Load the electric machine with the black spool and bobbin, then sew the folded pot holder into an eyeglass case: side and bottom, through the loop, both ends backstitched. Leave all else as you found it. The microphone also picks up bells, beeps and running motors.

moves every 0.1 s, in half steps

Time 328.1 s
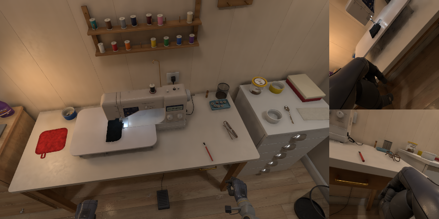C550 R576761335473579554526451584000t521544580i518547624m506544574r490540566l478539560e558762218 L413726294482597515500515401012t515472625i515434626m506456574r490460566l478461560e389726207

R488490492493478478500 L475506483504496496500
R488490492491478480500 L475506483504498496500
R488492494491478480500 L475506485504498498500
R488492494493478480500 L475504485504496498500
R488492494493478480500 L475504483504496496500
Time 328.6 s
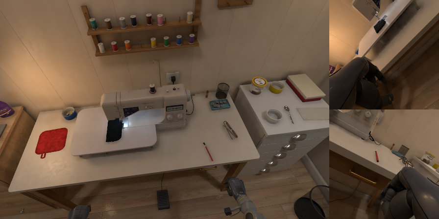C550 R572759333481588543495456589000t521544580i518547624m506544574r490540566l478539560e560762224 L406728289485597518504519402012t515472625i515434626m506456574r490460566l478461560e393732199

R486492495493480480500 L475506483504496496500
R486494495491480482500 L477506485504496498500
R488494496491480482500 L479506485504496498500e515512473
R490494496493480482500 L479508485504498496500e515512473
R488494494493480482500 L479508485504498496500
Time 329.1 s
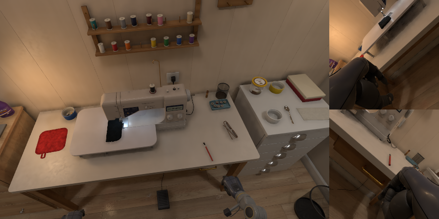C550 R569757331489593534473464589000t521544580i518547624m506544574r490540566l478539560e563761231 L400730285488597521507522403012t515472625i515434626m506456574r490460566l478461560e397736191

R488494494493482484500 L479506485504496498500
R488494496493482484500 L479504487504496498500
R488496496493482484500 L479502487504498498500
R488496496493484484500 L481502487504498496500e520518495
R488496496495484486500 L481504487e522522501
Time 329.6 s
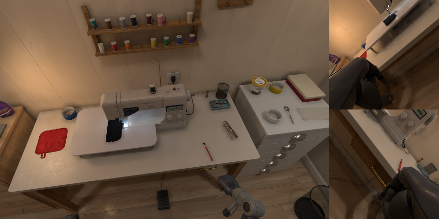C550 R566756330499596527453475585000t521544580i518547624m506544574r490540566l478539560e565759237 L394731282490596525511526404012t515472625i515434626m506456574r490460566l478461560e403741187

R490496496495484486500 L484504489502498498500e520520503
R490496496493484486500 L484504489502496498500e520518503
R490496498496486488500 L484504489504498498500e520518503
R490496498496486488500 L486504489504498498500e518516503
R492498496496486488500 L486502489e516514505
